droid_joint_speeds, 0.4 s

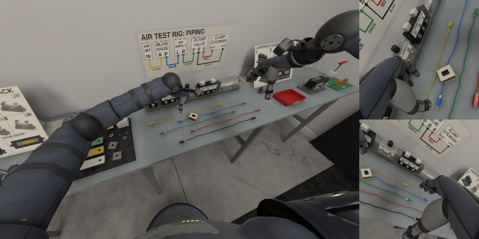R joints 3 111 11 117 95 -60 34, 468 -381 288, 0 0 -100, 100 0 0, 96, tips 15 -12 123, 21 106 124, 4 106 125, -13 107 122, -28 104 102. L joints 76 4 -76 76 51 -70 38, 599 -120 115, 0 1 -100, -84 55 1, 36, tips 15 -11 125, 15 -82 125, 6 -44 74, -10 -40 66, -21 -39 60. Torso joints 697. Base. Camera 128 -14 550, 65 -12 -75, -18 -98 0

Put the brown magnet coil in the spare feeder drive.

[0.00, 0.00, 0.00, 0.00, 0.00, 0.00, 0.00, 0.00, 0.000, 0.000, 0.000, 0.000, 0.000, 0.000, 0.000, 0.000, 0.000, 0.000, 0.000, 0.000, 0.000, 0.000, 0.000, 0.05, -0.37, -0.33, -0.57, 0.24, 0.47, -0.25, 0.62, 0.000, 0.000, 0.000, 0.000, 0.000, 0.000, 0.000, 0.000, 0.000, 0.000, 0.000, 0.000, 0.000, 0.000, 0.000, 0.000, 0.000, 0.000, 0.000]
